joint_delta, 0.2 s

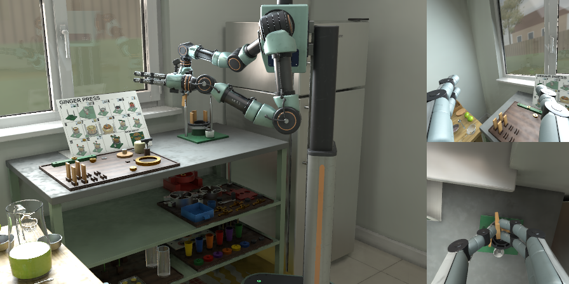R joints 45 33 53 19 -95 101, 597 -564 236, 10 -11 -99, -52 -85 4, 2, tips 0 -10 145, 12 9 146, -12 9 146. L joints -15 8 132 -4 -23 92, 547 245 420, 100 -2 9, -1 -98 -18, 126, tips 0 75 145, 12 -74 147, -12 -74 147. Torso joints 897. Base. Camera -27 1957 650, 18 -95 -26, -98 -18 -1

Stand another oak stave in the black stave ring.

R503496498494500501498t500519490i500484492m500484492 L502508496497501511500 B489481472
